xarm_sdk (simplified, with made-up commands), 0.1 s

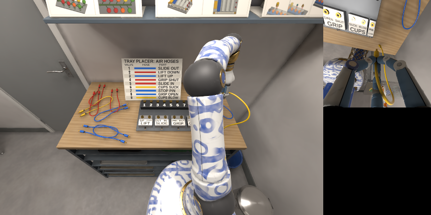R 488 -146 256, -21 -9 -97, -25 -96 14, 4, tips 0 -12 147, 9 4 147, -8 4 147. Base. Head 0 50. Camera 17 151 733, 64 0 -77, 0 -100 0
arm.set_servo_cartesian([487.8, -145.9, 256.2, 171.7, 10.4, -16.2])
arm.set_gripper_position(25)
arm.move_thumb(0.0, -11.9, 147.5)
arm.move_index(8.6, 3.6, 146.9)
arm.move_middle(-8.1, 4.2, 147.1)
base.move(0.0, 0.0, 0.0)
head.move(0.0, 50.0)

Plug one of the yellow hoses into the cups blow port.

arm.set_servo_cartesian([472.7, -131.6, 266.5, 171.2, 11.4, -5.7])
arm.set_gripper_position(0)
arm.move_thumb(0.0, -5.1, 144.0)
arm.move_index(5.9, 0.4, 144.8)
arm.move_middle(-3.0, -2.6, 143.3)
base.move(0.1, -0.1, 0.0)
